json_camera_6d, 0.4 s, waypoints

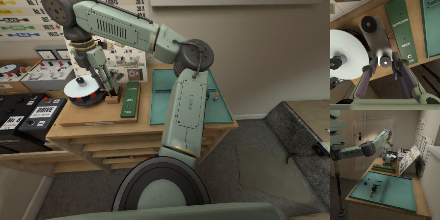R -257 -111 495, 0 62 78, 95 25 -20, 36. Base. Head -3 52. Camera 467, 0 -62 -78
{"arm": {"position": [-0.257, -0.111, 0.495], "rotation": [0.321, -0.741, 0.590, 0.947, 0.252, -0.200], "gripper": 0.036}, "base": [0.000, 0.000, 0.000], "head": [-0.057, 0.901]}

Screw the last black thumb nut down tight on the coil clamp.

{"arm": {"position": [-0.256, -0.112, 0.494], "rotation": [-0.582, -0.636, 0.506, 0.813, -0.457, 0.361], "gripper": 0.036}, "base": [0.000, 0.000, 0.000], "head": [-0.055, 0.899]}
